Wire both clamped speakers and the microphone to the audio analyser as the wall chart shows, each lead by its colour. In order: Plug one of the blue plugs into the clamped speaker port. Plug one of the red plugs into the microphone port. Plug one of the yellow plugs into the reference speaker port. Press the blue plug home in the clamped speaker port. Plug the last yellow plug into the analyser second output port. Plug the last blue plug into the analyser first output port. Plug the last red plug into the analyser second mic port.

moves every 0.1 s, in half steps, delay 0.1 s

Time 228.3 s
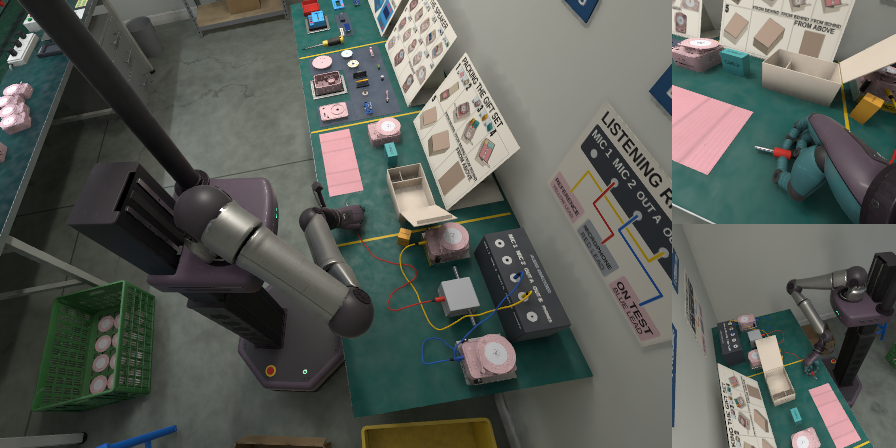C560 R484750399494589545599500513002t518533606i519557608m507544567r490540559l479539554e486670293

R498496501t500504498i501495498l500501499
R498492501t500505497i501494497m500501498r500501499
R498486501t500504498r500501498
R498480501t500503499i501496498m500500499r500501499
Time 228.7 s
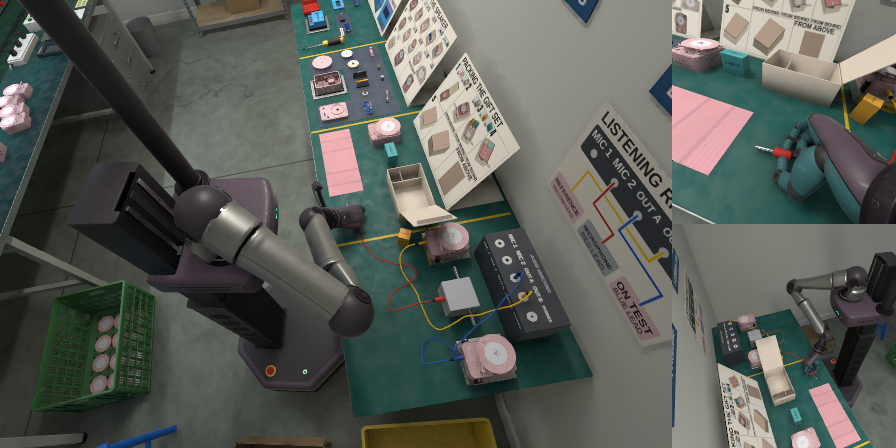C560 R484750399494589545599500513003t518533606i518558608m507544565r490542558l479541553e486670293

R497480499m500500501
Rm500499502r500499501l500500501
Rr500499502
hold
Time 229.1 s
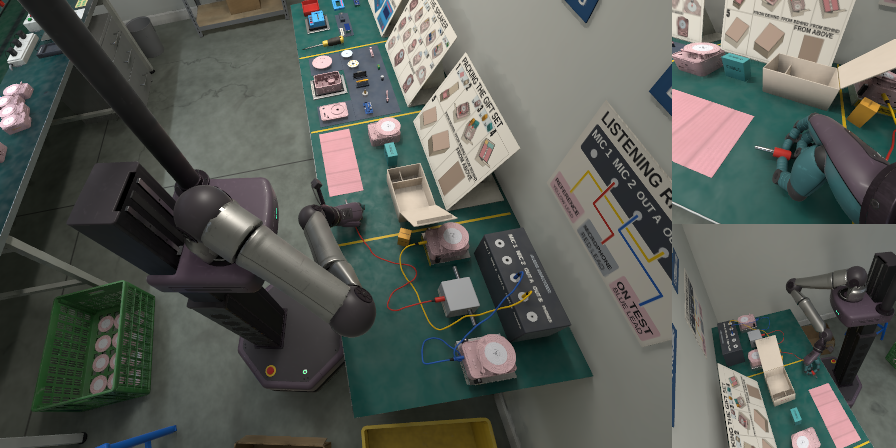C560 R484747399494589545599500513003t518533607i519558608m507544565r490542558l479541553e487668293

hold
R500494500t500506497i501494497m500500501
R499488498t500509496i501491496m500501500r499500499
R499484498t501509495i501491495m500501498r499501498l500500499
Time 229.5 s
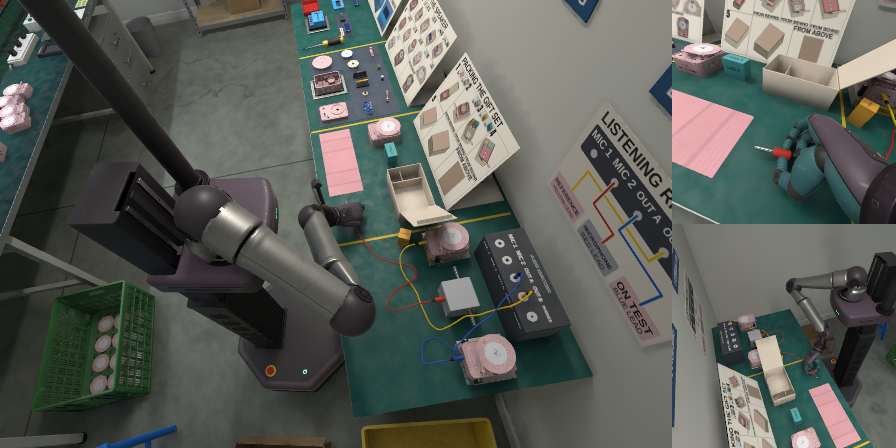C560 R484746399494589545599500513002t518533607i519557608m507544566r490542559l478541553e487668293

R498482497l500501498
R499482498m500500498r500501498
R497482499m500500498
R497486499
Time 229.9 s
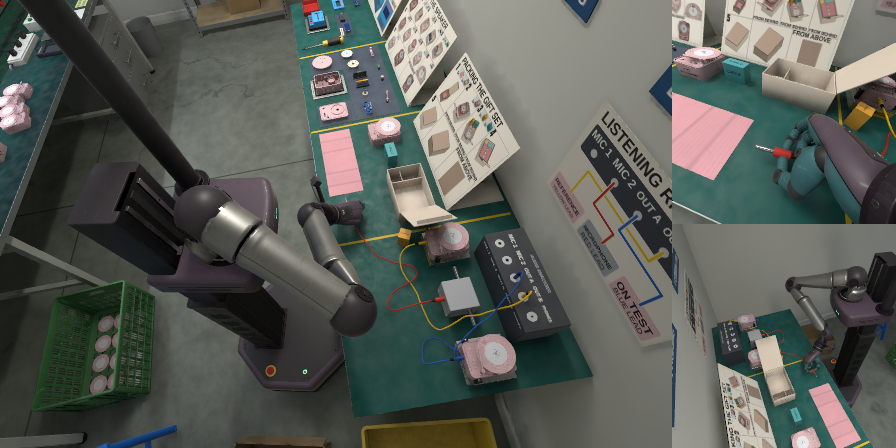C560 R484743399494589545599500513002t518534606i518557608m507545564r490543557l478542551e488666292

hold
hold
hold
R498494494
R498488487
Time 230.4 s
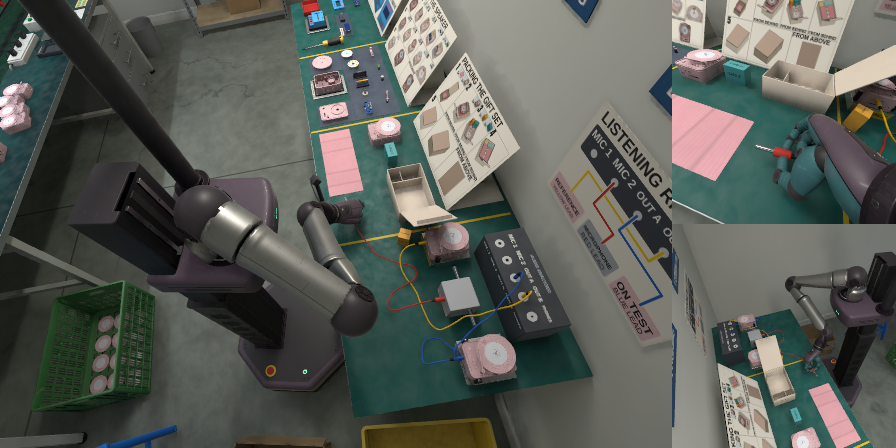C560 R484742399494589545599500513002t518534606i518557608m507545563r490543557l478542551e488665292

R502478477
R504472469
R505464461
R505458453e480444451
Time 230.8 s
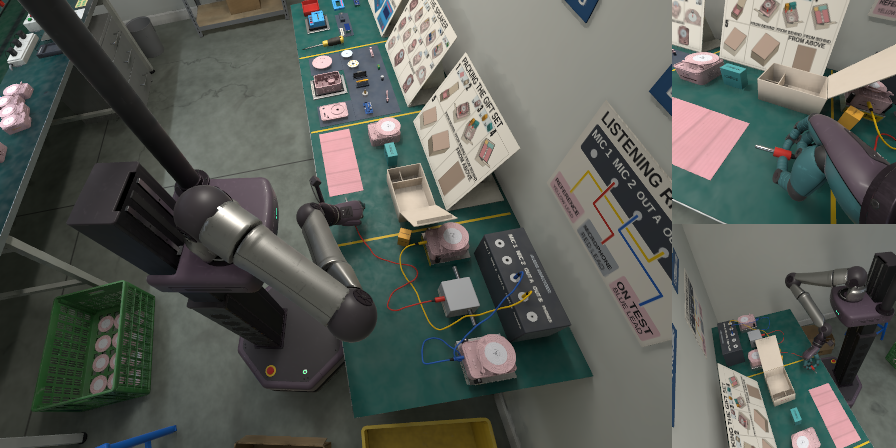C560 R485738395494589545599500513002t518534606i518557608m507545563r490543557l478542551e488661289

R508454447
R508454442
R509456441498498497500
R508460440497498492500
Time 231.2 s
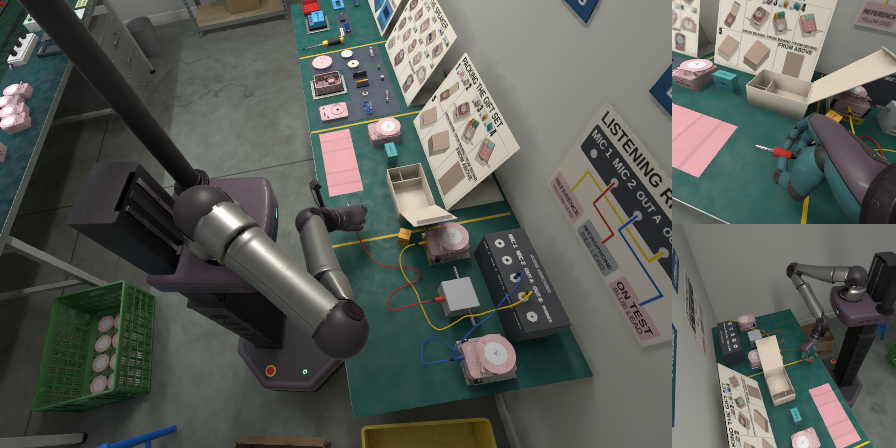C560 R487731386494589545599500513002t518534606i518557608m507545563r490543557l478542551e484650281

R508464440496498491500e456438448
R510466439496498491500
R513468439496498491500
R514468438496496491500
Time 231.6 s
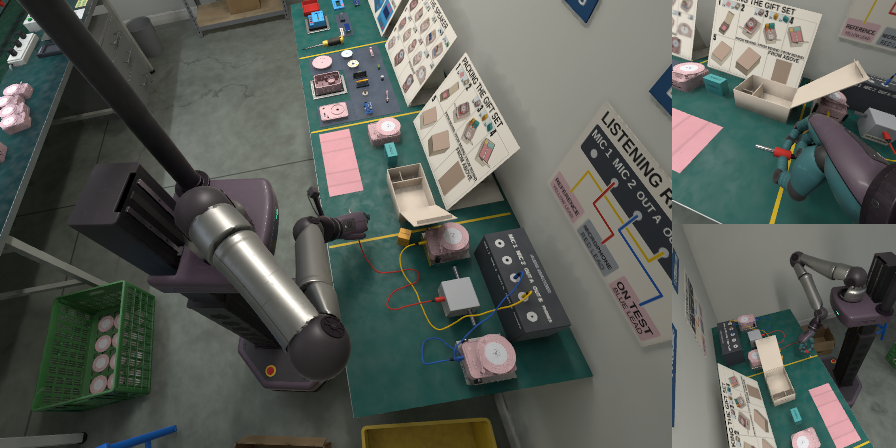C560 R489725375498590543599495515002t518534606i518557608m507545563r490543557l478542551e476639272

R513470439496496491500
R515468440496498491500
R518468440496498491500e435440466
R519468442496498491500
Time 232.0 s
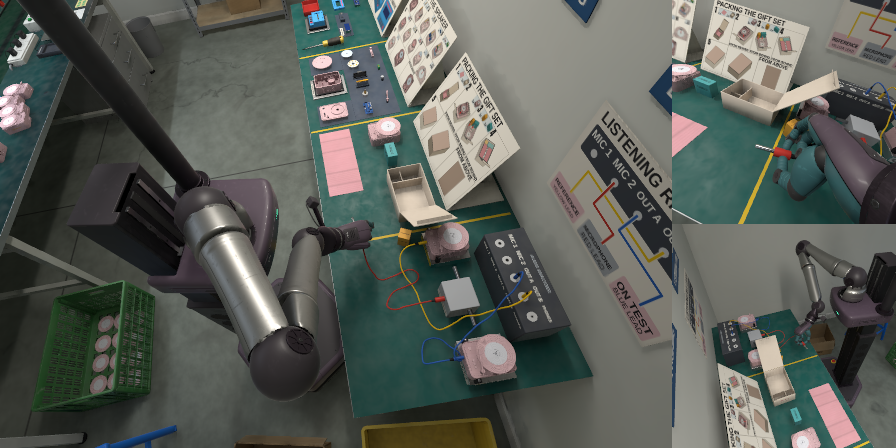C560 R492719364503591541598490517002t518534606i518557608m507545563r490543557l478542551e466627265

R521468441495496489500
R521468441492496488500
R524468441491496487500
R526468445490496488500e437452488
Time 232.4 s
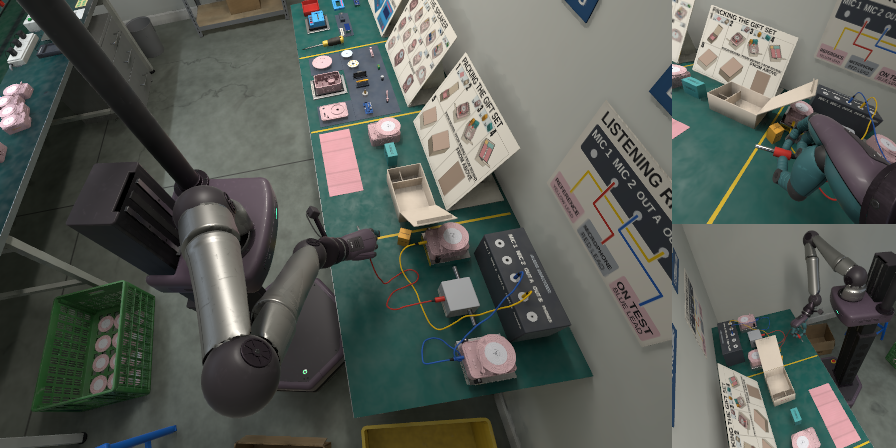C560 R496714354508592538597484519002t518534606i518557608m507545563r490543557l478542551e454616260

R531470446488494486500
R534470446488494486500
R535472448488494486500
R535472451490494488500
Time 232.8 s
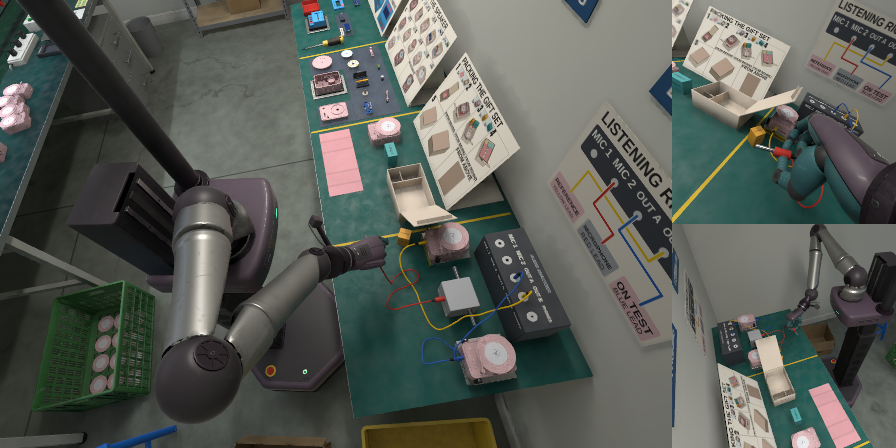C560 R502709344514594532595478524002t518534606i518557608m507545563r490543557l478542551e444608259

R540474455491494487500
R544474457490494485500
R546474460488494486500
R547474462488494486500
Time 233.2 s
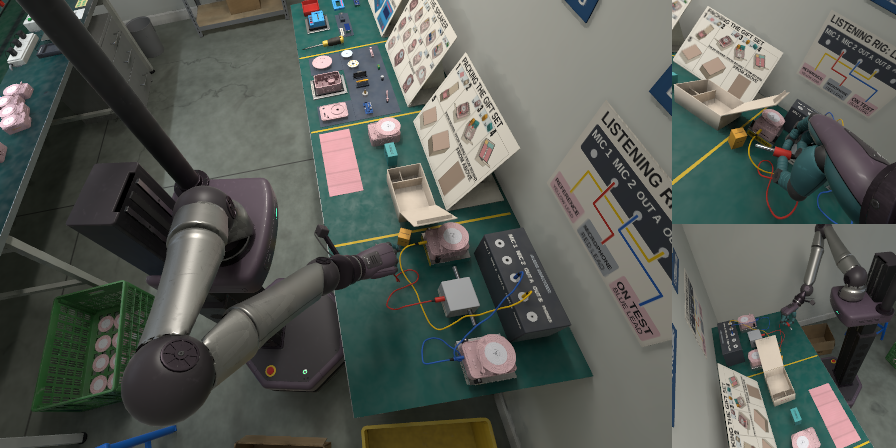C560 R509704335521594527592472529002t518534606i518557608m507545563r490543557l478542551e437604258

R551474464487494484500
R552474466487492484500
R553474472483492482500
R556476480480492484500t501510495i502490495
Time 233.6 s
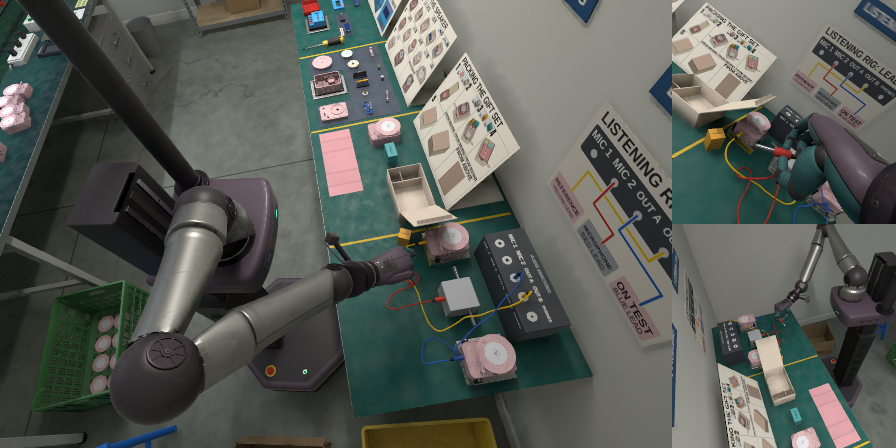C560 R518700329528594520588467535002t518534606i518557608m507545563r490543557l478542551e435602259

R558478486477492484500
R562480488475492483500t501509496i502491496
R563482490475492483500
R564482492475492483500t500509496
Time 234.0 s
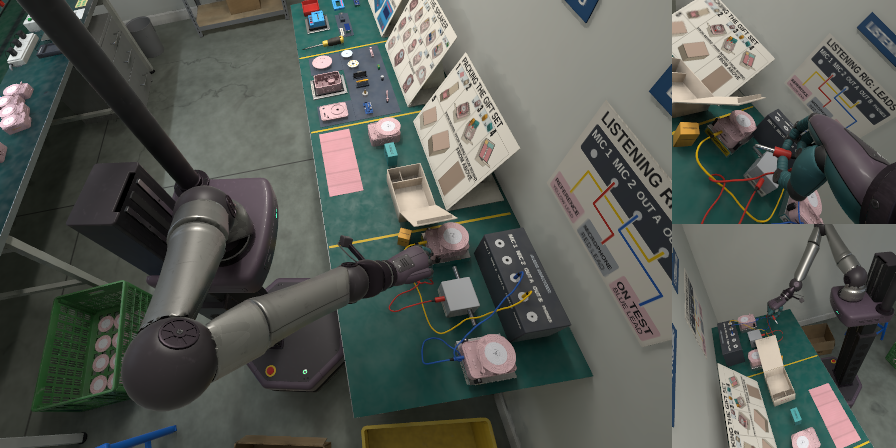C560 R531696325537593507581464546002t518534606i519557608m507545563r490543557l478542551e442597263

R564484496476492485500
R565486500476492485500
R565486505476492485500
R565486505476492485500
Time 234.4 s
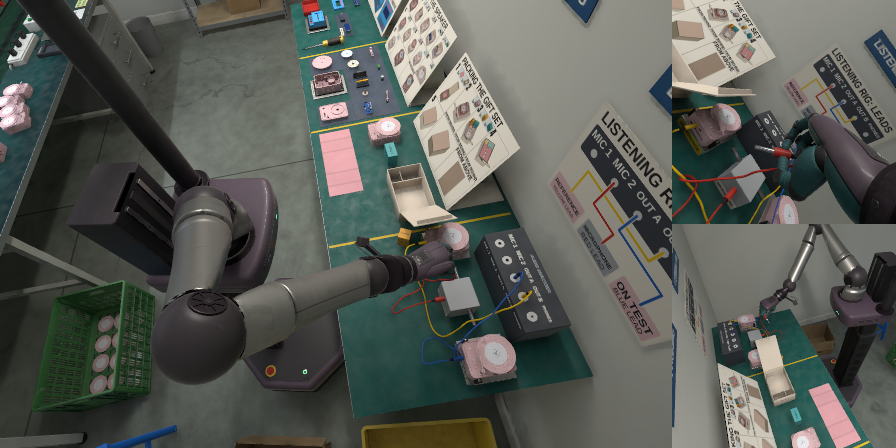C560 R541694324544590497576464554002t517534606i520557609m507545563r490543557l478542551e449594268

R558488505480494487500
R548490504483496489500
R537492505487496492500e528498520
R527494504489496495500
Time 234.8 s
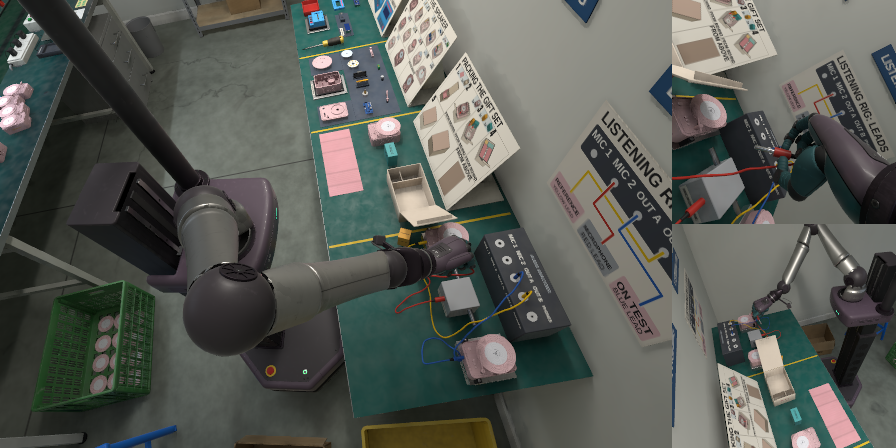C560 R552692324551586489572466561002t517534606i520557609m507545563r490543557l478542551e458591275

R514496503493498497500
hold
hold
hold
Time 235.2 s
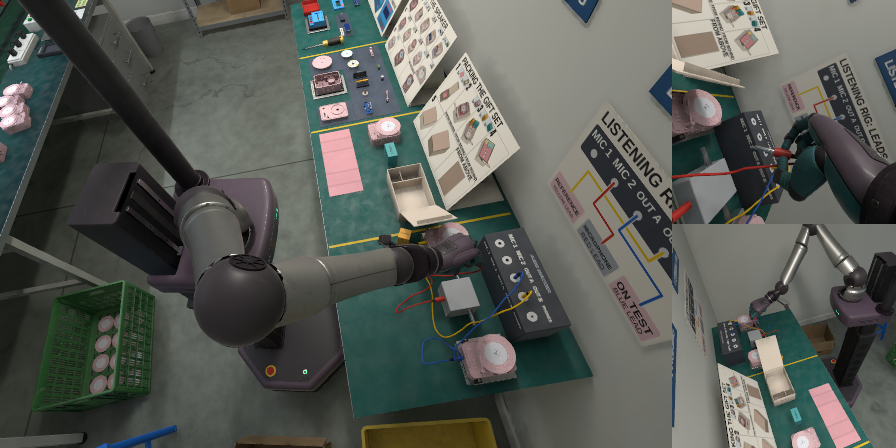C560 R555691324552584486570467563002t517534606i520557609m507545563r490543557l478542551e461591277

R503498501498500497500
R509498503495500496500
R516500506491498494500t502509496i501491495
R522500507487498494500
R527500509483498492500
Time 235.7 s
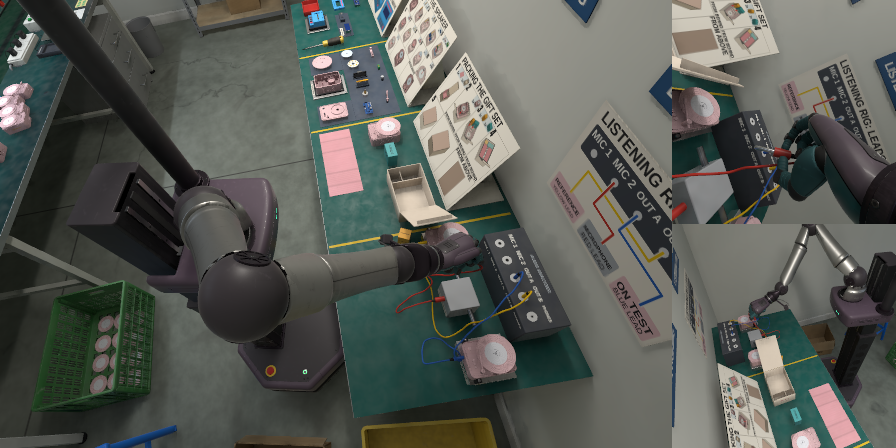C560 R556691325554583484570467564002t518534606i520557609m507545563r490543557l478542551e463591279

R534500511481498489500
R536500515478498488500
R536502515477498487500
R537502516477498487500
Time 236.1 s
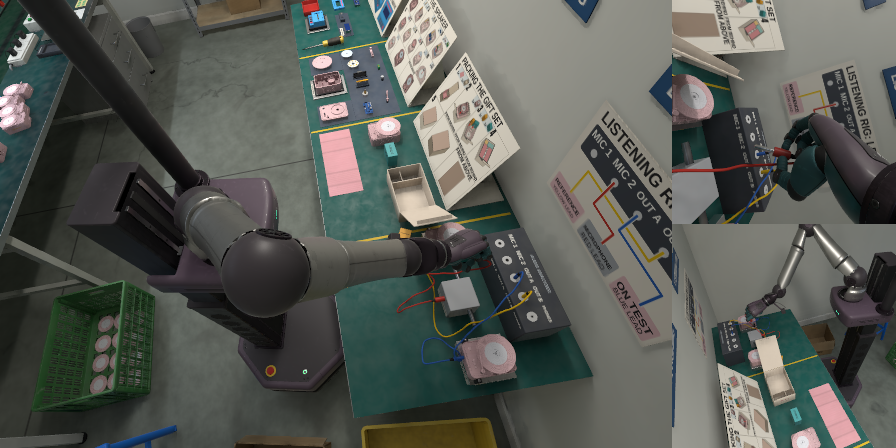C560 R562691326558578476567470568002t518534606i520557608m507545563r490543557l478542551e469589285

R538504514477498487500
R537504516478498488500
R538504514477498487500e538514540
R538506514478498488500
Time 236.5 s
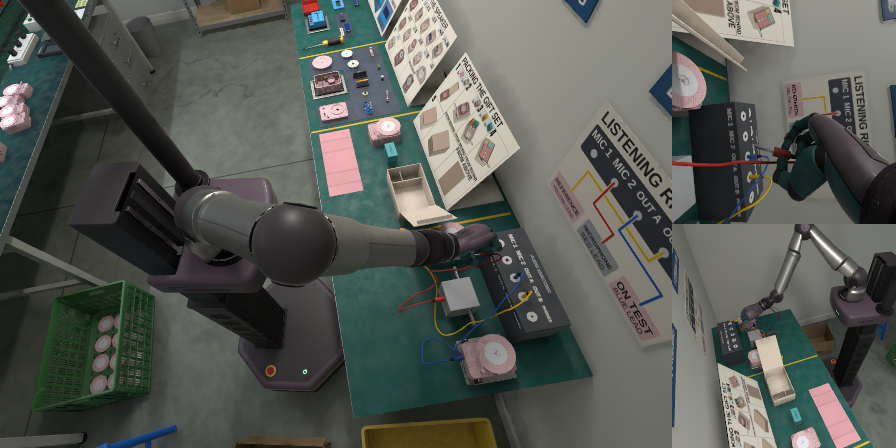C560 R570692328564569467564475573002t518534606i520557608m507545563r490543557l478542551e477590294

R538506511477498487500
R538506514478498488500
R538508514481498489500
R538514514483498489500
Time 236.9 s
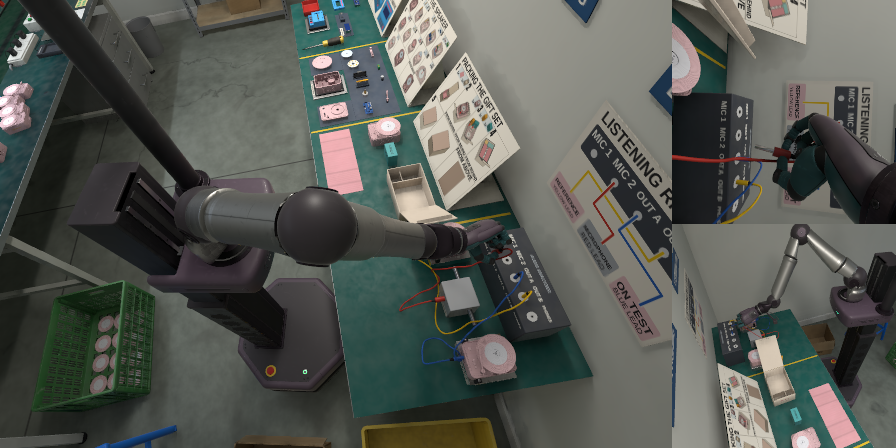C560 R577693330570559459561481577002t518534606i520557608m507545563r490543557l478542551e483592301

R539520513483498489500
R538524514483498489500
R535526513486500490500
R527524511487500492500
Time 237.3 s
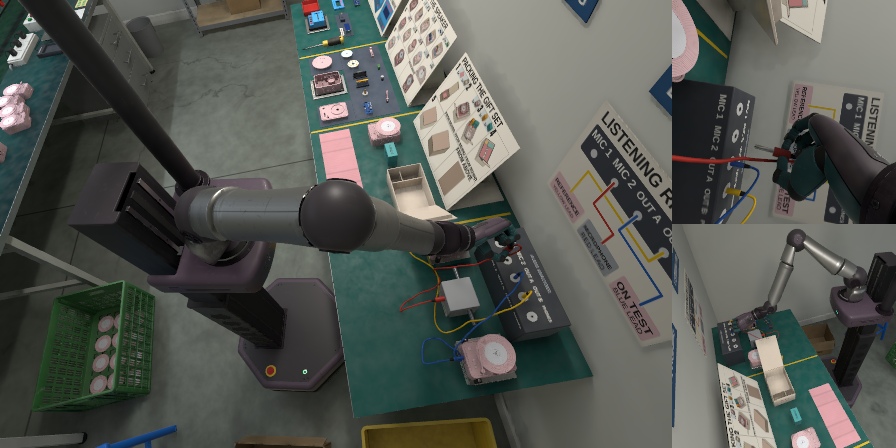C560 R584696332573550454559486579002t518534606i520557608m507545563r490543557l478542551e489598306

R523520509490500492500
R517514508491498494500
R512512504
R507506503496500498500
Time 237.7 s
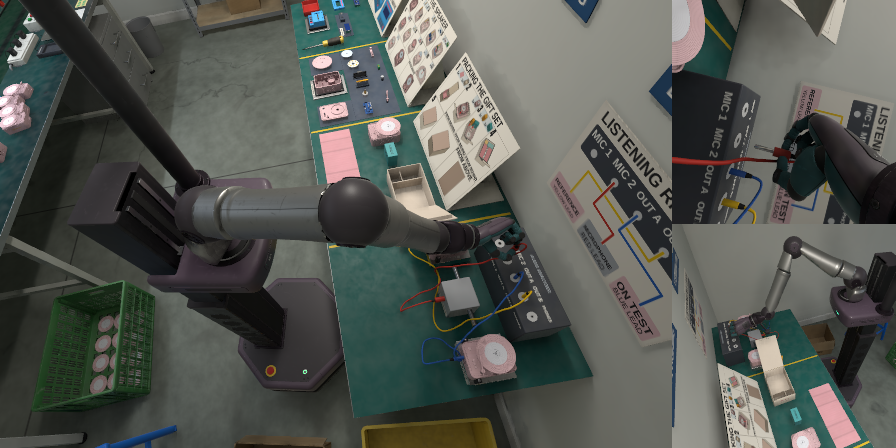C560 R589700334576543451559488580002t518534606i520557608m507545563r490543557l478542551e494603310

hold
hold
hold
hold
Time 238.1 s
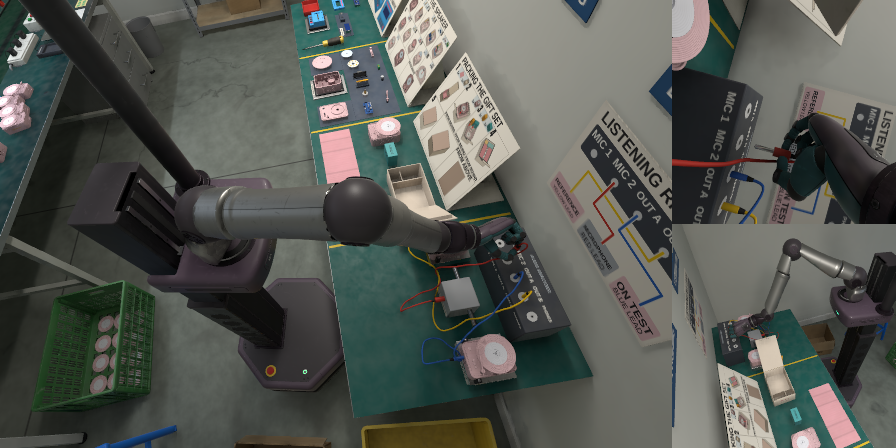C560 R590701335576542450558489580002t518534606i520557608m507545563r490543557l478542551e495605312

R499500498
R502504499499500498500e503514493
R504510499498500497500
R504516499
R503516498498502497500
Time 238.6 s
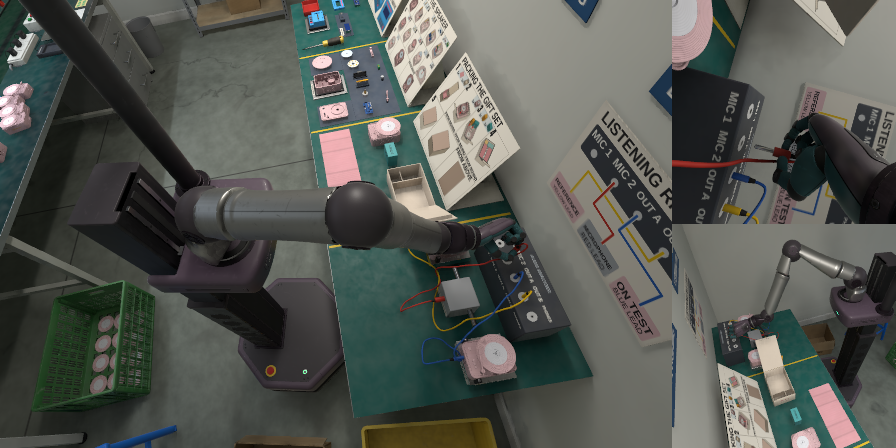C560 R591702335576541450558489580002t518534606i520557608m507545563r490543557l478542551e495606311

R500518500498502497500
R499516498
R499512498
R499506498
